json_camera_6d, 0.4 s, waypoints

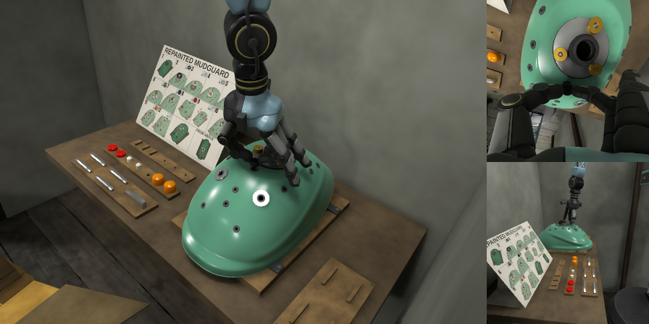R 26 -4 736, 6 76 65, 93 20 -32, 13, tips 0 -20 158, 30 105 172, 0 16 161, -30 95 176. Base. Camera 626, 7 -82 -57
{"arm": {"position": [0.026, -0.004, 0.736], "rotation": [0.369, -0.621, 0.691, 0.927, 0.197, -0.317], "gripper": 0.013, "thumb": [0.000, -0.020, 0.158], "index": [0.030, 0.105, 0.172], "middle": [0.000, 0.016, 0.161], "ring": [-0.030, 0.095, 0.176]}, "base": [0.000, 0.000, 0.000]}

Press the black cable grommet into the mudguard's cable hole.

{"arm": {"position": [0.027, 0.000, 0.741], "rotation": [0.369, -0.622, 0.691, 0.927, 0.198, -0.317], "gripper": 0.000, "thumb": [0.000, -0.007, 0.151], "index": [0.030, 0.109, 0.169], "middle": [0.000, -0.004, 0.149], "ring": [-0.030, 0.095, 0.176]}, "base": [0.000, 0.000, 0.000]}
